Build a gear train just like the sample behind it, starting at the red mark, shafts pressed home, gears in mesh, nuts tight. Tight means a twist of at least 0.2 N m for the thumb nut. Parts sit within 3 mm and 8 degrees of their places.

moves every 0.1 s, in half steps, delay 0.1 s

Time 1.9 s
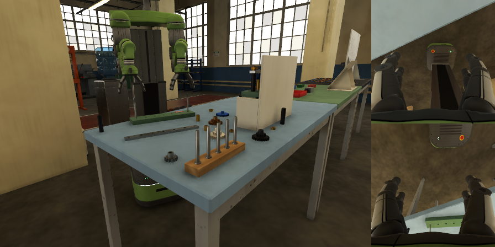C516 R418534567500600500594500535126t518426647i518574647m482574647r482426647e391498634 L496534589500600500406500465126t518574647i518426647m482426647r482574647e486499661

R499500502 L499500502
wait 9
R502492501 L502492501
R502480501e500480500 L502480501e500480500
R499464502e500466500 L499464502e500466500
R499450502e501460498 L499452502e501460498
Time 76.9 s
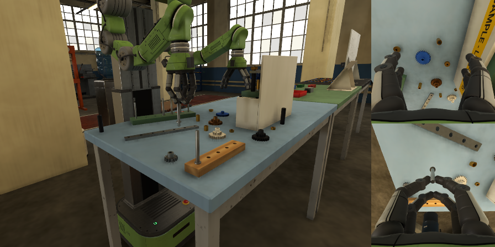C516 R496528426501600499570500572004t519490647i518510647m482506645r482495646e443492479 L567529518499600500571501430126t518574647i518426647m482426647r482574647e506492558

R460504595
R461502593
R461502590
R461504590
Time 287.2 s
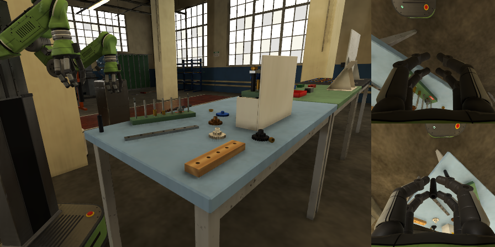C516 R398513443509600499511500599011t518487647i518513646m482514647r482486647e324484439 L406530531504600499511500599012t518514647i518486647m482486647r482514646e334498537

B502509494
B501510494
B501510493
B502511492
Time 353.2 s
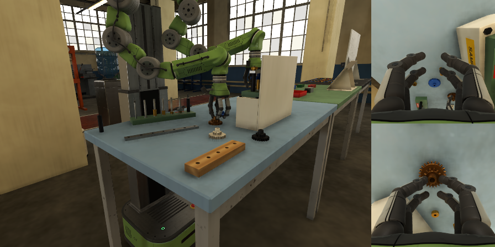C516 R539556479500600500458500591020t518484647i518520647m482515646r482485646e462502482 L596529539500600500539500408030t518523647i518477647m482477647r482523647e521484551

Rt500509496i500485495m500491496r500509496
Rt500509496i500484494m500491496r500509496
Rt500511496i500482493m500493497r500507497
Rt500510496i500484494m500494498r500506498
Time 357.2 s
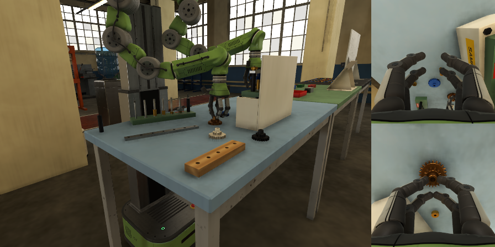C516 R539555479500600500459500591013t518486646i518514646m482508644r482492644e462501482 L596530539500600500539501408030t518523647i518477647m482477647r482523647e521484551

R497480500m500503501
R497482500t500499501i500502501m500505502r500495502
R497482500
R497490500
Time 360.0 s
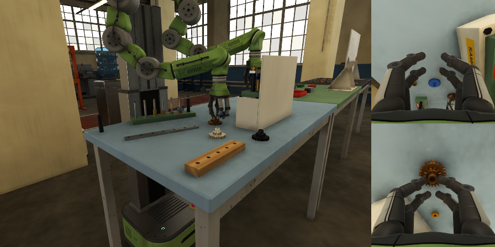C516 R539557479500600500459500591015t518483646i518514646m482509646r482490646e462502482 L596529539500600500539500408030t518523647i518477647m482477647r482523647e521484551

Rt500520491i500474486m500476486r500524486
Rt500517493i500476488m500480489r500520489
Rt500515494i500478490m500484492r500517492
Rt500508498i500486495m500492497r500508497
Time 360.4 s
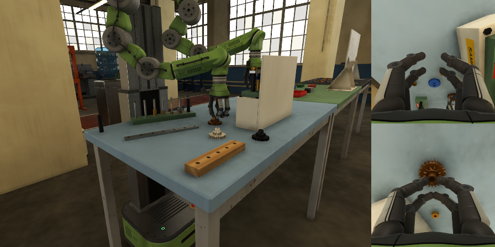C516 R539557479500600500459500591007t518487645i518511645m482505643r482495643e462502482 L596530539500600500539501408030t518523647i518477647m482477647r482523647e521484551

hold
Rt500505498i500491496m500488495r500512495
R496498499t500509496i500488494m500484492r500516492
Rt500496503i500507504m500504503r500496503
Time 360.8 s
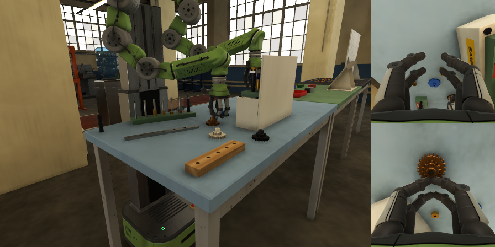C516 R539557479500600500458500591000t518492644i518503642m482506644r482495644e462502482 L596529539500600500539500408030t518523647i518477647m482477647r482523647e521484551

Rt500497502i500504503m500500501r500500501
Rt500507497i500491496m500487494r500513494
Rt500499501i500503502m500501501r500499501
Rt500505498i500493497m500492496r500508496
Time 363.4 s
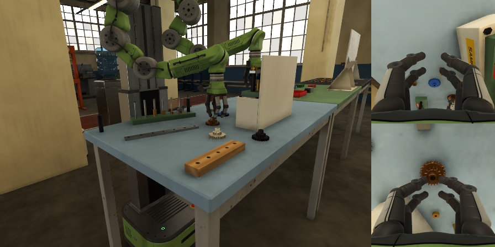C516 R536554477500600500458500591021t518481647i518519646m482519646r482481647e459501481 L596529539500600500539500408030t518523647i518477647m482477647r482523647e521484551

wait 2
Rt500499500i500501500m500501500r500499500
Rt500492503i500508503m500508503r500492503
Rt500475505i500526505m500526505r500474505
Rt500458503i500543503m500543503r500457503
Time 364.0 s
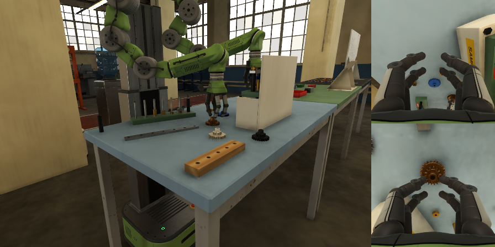C516 R536553477500600500458500591050t518466651i518533651m482533651r482467651e459501481 L596529539500600500539500408030t518523647i518477647m482477647r482523647e521484551

Rt500457498i500546498m500546498r500454498
Rt501468495i500534495m500534495r500466495
Rt501483495
hold
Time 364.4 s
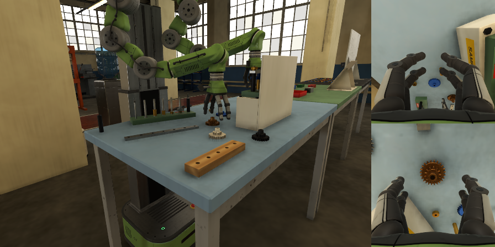C516 R536553477500600500458500591126t519428648i518572648m482572648r482428648e459501481 L596529539500600500539500408030t518523647i518477647m482477647r482523647e521484551

Ri500502499m500502499r500498499
hold
Rt500506501i500497500m500497500r500503500
Rt500514500i500492500m500492500r500508500
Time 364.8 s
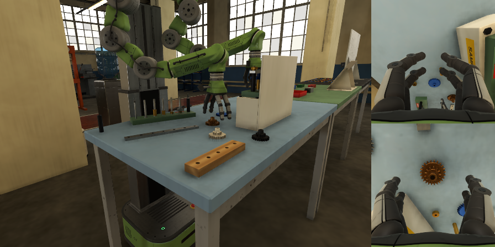C516 R536553477500600500458500591126t519429647i518572647m482572647r482428647e459501481 L596529539500600500539500408030t518523647i518477647m482477647r482523647e521484551

Ri500488500m500488500r500511500
Rt500509499i500489499m500489499r500510499
Rt500505499i500489499m500489499r500510499
Rt500504500i500489500m500489500r500511500
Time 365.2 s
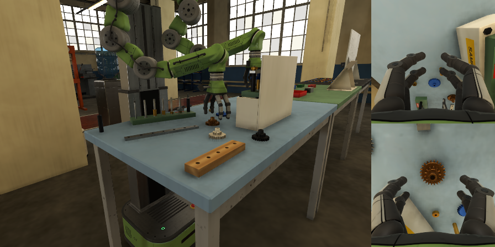C516 R536553477500600500458500591100t519442646i518558646m482558646r482441647e459501481 L596529539500600500539500408030t518523647i518477647m482477647r482523647e521484551

Rt500505500i500488500m500488500r500512500
Rt500505500i500487499m500487499r500512500
Rt500507500i500488496m500488496r500512497
Rt500508500i500488490m500488490r500512492
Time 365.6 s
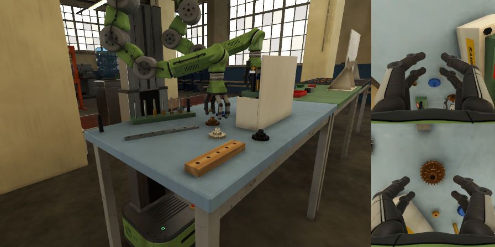C516 R536553477500600500458500591078t519449646i518543644m482542644r482456645e459501481 L596529539500600500539500408030t518523647i518477647m482477647r482523647e521484551

Rt500508500i500487485m500487485r500513486
Rt500509497i500489488m500489488r500512487
Rt500509493i500489493m500489493r500511491
Rt500509490i500490498m500490498r500510496
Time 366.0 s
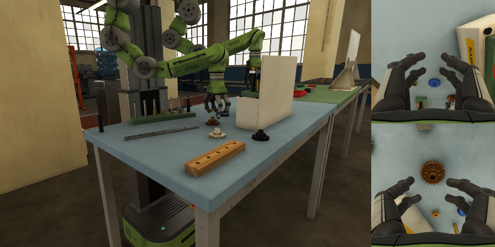C516 R536553477500600500458500591052t519460642i518528631m482528631r482471631e459501481 L596529539500600500539500408030t518523647i518477647m482477647r482523647e521484551

Rt500512487i500494499m500494499r500509499
Rt500511491i500495500m500495500r500505500
Rt500509494r500503500
Rt500506498i500498500m500498500
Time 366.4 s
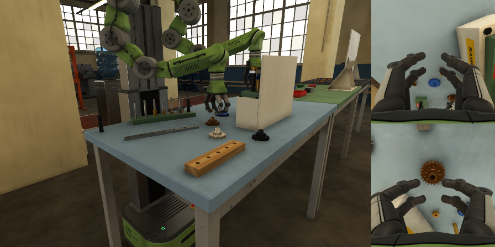C516 R536553477500600500458500591035t519472631i518523631m482523631r482477631e459501481 L596529539500600500539500408030t518523647i518477647m482477647r482523647e521484551

Rt500505499
Rt500505500
Rt500506499i500496498m500496498r500504498
Rt500502500i500499500m500499500r500501500
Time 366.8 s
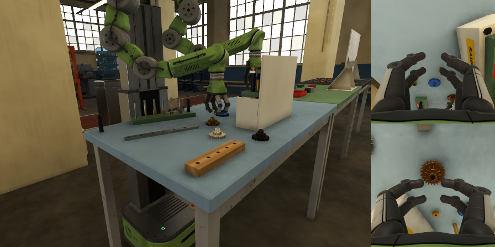C516 R536553477500600500458500591025t519479630i518520630m482520630r482479630e459501481 L596529539500600500539500408030t518523647i518477647m482477647r482523647e521484551

Ri500497499m500497499r500503499
Ri500502501m500502501r500499501
hold
Ri500500501m500500501r500500501
R497504500t500501500i500499500m500500501
R497512500i500499500m500499500r500501500
R498516499
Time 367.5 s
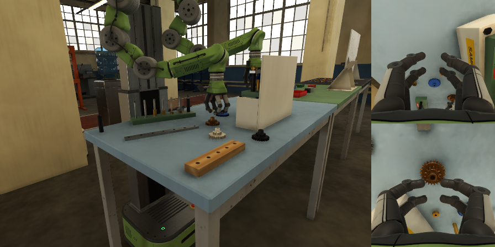C516 R536554477500600500458500591025t519479630i518520631m482521631r482480631e459502481 L596529539500600500539500408030t518523647i518477647m482477647r482523647e521484551

R498516499t500501500
R497516500
R497516500
R497514500
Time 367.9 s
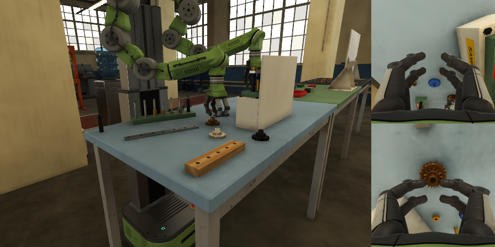C516 R536558477500600500458500591024t519480630i518520631m482520631r482480631e459503481 L596529539500600500539500408030t518523647i518477647m482477647r482523647e521484551

R496514499
hold
hold
hold
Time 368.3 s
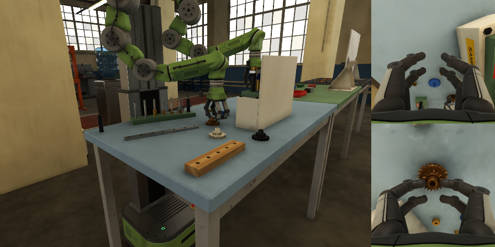C516 R536560477500600500458500591024t519480630i518520631m482520631r482480631e459503481 L596529539500600500539500408030t518523647i518477647m482477647r482523647e521484551

hold
R500502500
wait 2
R497500500
Rt500505500i500495500m500495500r500505500
hold
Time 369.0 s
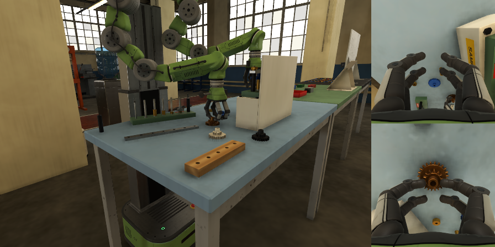C516 R536561477500600500458500591023t519481630i518520631m482520631r482481631e459504481 L596529539500600500539500408030t518523647i518477647m482477647r482523647e521484551

Ri500495500m500495500r500505500
Rt500503500i500495500m500495500r500505500
Rt500499500i500498499m500498499r500502499
Rt500501498i500495497m500496497r500504497
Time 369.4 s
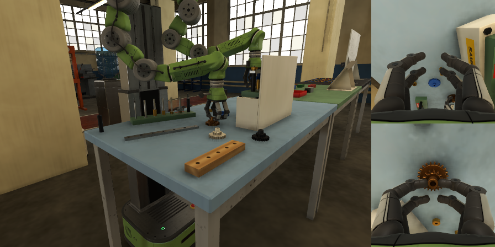C516 R536561477500600500458500591015t519485631i518515631m482514631r482487631e459504481 L596529539500600500539500408030t518523647i518477647m482477647r482523647e521484551

Rt500502498i500494497m500496497r500504497
Rt500505498i500493497m500494498r500506498
Rr500504499
Ri500493497r500503499
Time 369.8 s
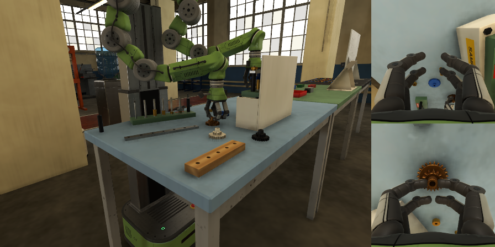C516 R536561477500600500458500591013t519485630i518514630m482510628r482491628e459504481 L596529539500600500539500408030t518523647i518477647m482477647r482523647e521484551

Rt500503499i500495498m500500501r500500501
Rt500502499i500496499m500502501r500498501
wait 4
R498498499
R498496499i500495498
R497494500
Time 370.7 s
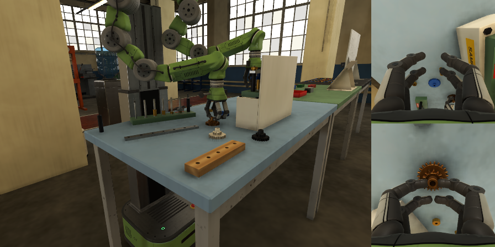C516 R536561477500600500458500591014t519485630i518515631m482510629r482490629e459503481 L596529539500600500539500408030t518523647i518477647m482477647r482523647e521484551

R497494500
R497494500t500504499i500494498m500499500r500502500
R497492500
R498492499
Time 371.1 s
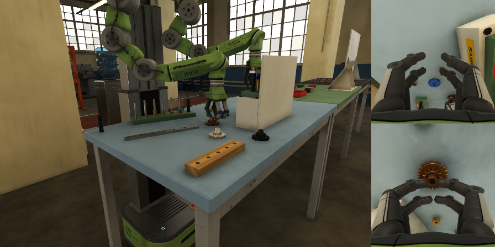C516 R536560477500600500459500591012t519485631i518513631m482509629r482491629e459503481 L596529539500600500539501408030t518523647i518477647m482477647r482523647e521484551

R498490499t500503498i500496497
R497490500
R497492500t500503499i500496498m500499500
hold
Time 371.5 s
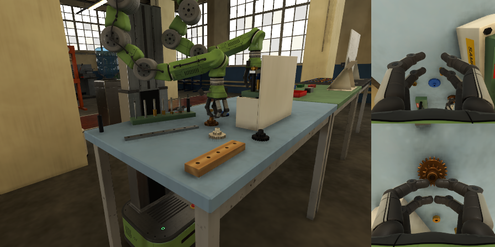C516 R536558477500600500458500591008t519487630i518511630m482509629r482492629e459503481 L596529539500600500539500408030t518523647i518477647m482477647r482523647e521484551

Rt500502500i500498500m500500501r500500501
Rt500500501i500503502m500504502r500496502
hold
Rt499499501i500503501m500503501
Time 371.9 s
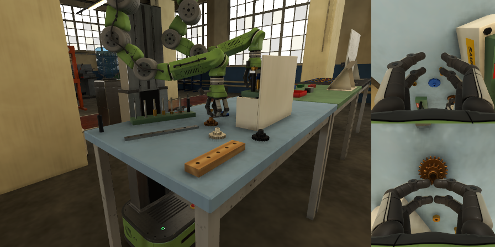C516 R536558477500600500458500591006t519488631i518510630m482511630r482490630e459503481 L596529539500600500539500408030t518523647i518477647m482477647r482523647e521484551

hold
Rt500498499i500504500m500502500r500497500
Rt500493499i500510500m500508500r500492500
Rt500492500i500512501m500508500r500491500
Rt500494500i500508500m500507500
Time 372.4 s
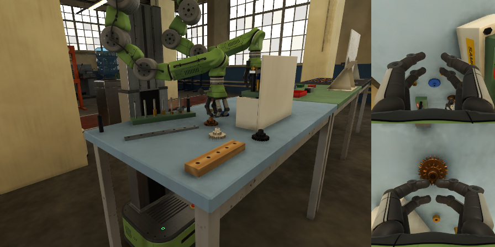C516 R536558477500600500458500591020t518482630i518519630m482517630r482483631e459503481 L596529539500600500539501408030t518523647i518477647m482477647r482523647e521484551

R497498500i500502500
Ri500499500
hold
R494502498
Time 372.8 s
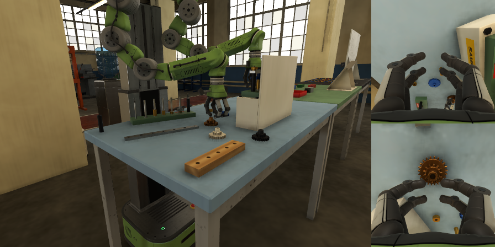C516 R536558477500600500458500591025t518480630i518521630m482520631r482479631e459503481 L596529539500600500539500408030t518523647i518477647m482477647r482523647e521484551

R490504497
R490506497
R490506497
R490508497
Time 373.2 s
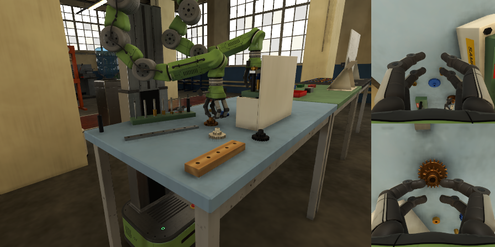C516 R534559476500600500458500591025t518480630i518521631m482520631r482479631e457503481 L596529539500600500539500408030t518523647i518477647m482477647r482523647e521484551

R491508498
R494508498
R497510500
R497510500
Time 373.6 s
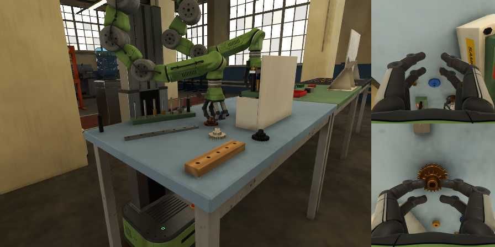C516 R534561476500600500458500591024t518480630i518520630m482520631r482479631e456504481 L596529539500600500539500408030t518523647i518477647m482477647r482523647e521484551

R497512500
Rt500499501
Rt500499502
Ri500501502
Rt500499503i500501503
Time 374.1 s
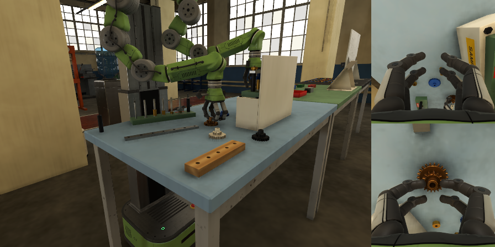C516 R534561476500600500458500591024t518480630i518520629m482520631r482479631e457504481 L595529539500600500539500408030t518523647i518477647m482477647r482523647e521484551

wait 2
R494508501t500498503i500501503
R494504501
R496502499t500498503i500502503
R496500499i500502503
R496500499
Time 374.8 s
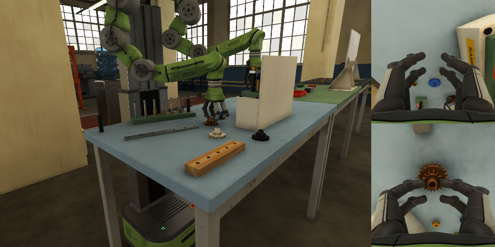C516 R534561476500600500458500591023t518480631i518520631m482520631r482479631e457504481 L596530539500600500539500408030t518523647i518477647m482477647r482523647e521484551

R497500500i500502502
Rt500498501
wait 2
Rt500499500i500502501
Rt500503499i500497500m500497500r500503500
R497502500t500506499i500494499m500495500r500505500
hold
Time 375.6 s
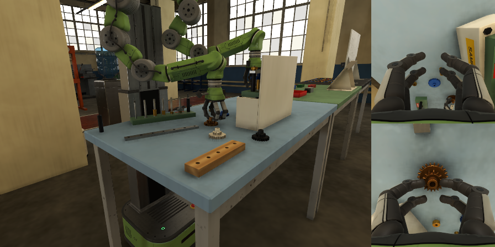C516 R533561476500600500459500591023t518480632i518519632m482519631r482480631e457504481 L596529539500600500539500408030t518523647i518477647m482477647r482523647e521484551

Rt500504499i500499499m500495500r500505500
Rt500499499i500499499m500499499r500501499
Rt500501498i500496497m500497498r500503498
Ri500494497m500497497r500503497
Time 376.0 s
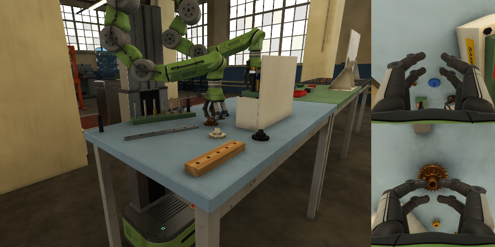C516 R533561476500600500458500591016t518483630i518515630m482514629r482486629e457504481 L596529539500600500539501408030t518523647i518477647m482477647r482523647e521484551

Rt500503499i500494498m500496498r500504498
hold
Rt500503499m500498500r500503500
Rt500504498i500495498m500498500
Ri500494498
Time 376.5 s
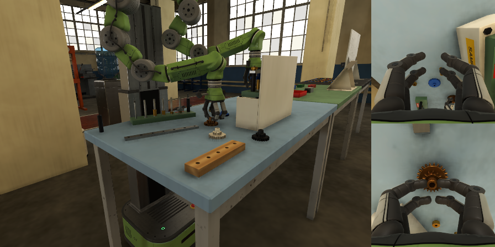C516 R533561476500600500458500591014t518484630i518514630m482510628r482490628e456504481 L596529539500600500539501408030t518523647i518477647m482477647r482523647e521484551

Rt500504499r500501500
hold
hold
R499500502
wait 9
R497498500
R497496500
R500494500
R500492500
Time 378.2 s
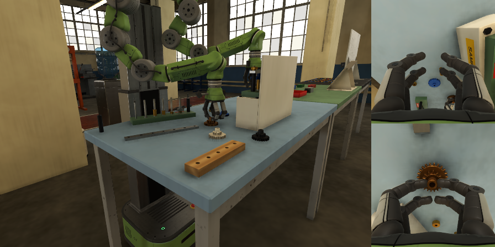C516 R534561476500600500458500591014t518484631i518514631m482510628r482491628e457504481 L596529539500600500539501408030t518523647i518477647m482477647r482523647e521484551

R500490500
R497488500
Rm500500501
Rt500502498i500497498m500501501r500499501
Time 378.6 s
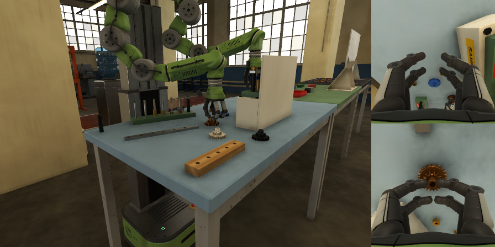C516 R534559476500600500458500591012t518485631i518513631m482510628r482491628e457503481 L596529539500600500539500408030t518523647i518477647m482477647r482523647e521484551

Rm500502501r500498501
hold
Rt500501499i500498499m500501500
Rt500501500i500499500m500499500r500501500
Rt500499500i500501500
Ri500502500m500501500r500500499
Rt500497500i500503500m500502500r500498500
Rt500497500i500503500m500503500r500497500
Rt500495500i500506500m500507500r500493501
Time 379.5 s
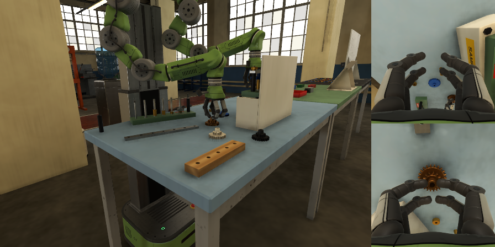C516 R534559476500600500458500591018t518482630i518516630m482513629r482488629e457503481 L596529539500600500539500408030t518523647i518477647m482477647r482523647e521484551

Rt500497500m500507501r500493501
Rt500499500r500494501
Rm500503501r500496501
Rm500502501
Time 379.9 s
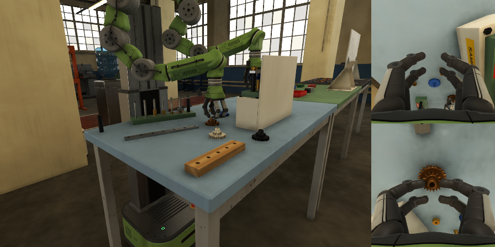C516 R534559476500600500458500591024t518480630i518520630m482519630r482481630e457503481 L596529539500600500539500408030t518523647i518477647m482477647r482523647e521484551

R500500500
R503502502
R503502502
R503502502
R502502501
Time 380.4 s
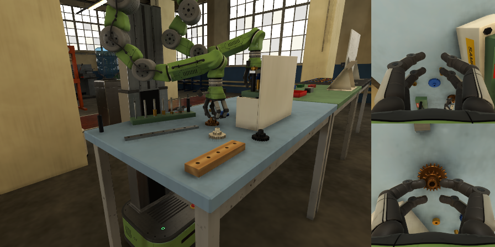C516 R535560476500600500459500591024t518480630i518520630m482520630r482480630e458503481 L596529539500600500539500408030t518523647i518477647m482477647r482523647e521484551

R500504500
R497504500
R497504500
hold
